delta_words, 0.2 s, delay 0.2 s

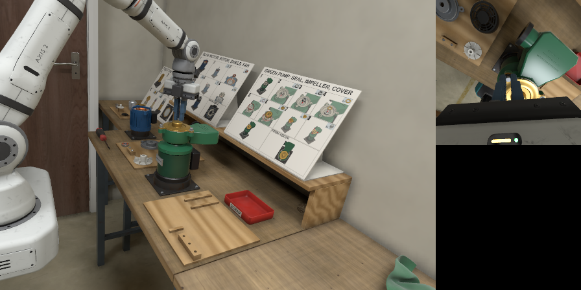R -96 286 999, -1 100 0, 95 1 -30, 9. Camera 1292, 5 35 94, 99 -14 0

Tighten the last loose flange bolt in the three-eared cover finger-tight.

R up 1 near 1 ccw 5 open 15
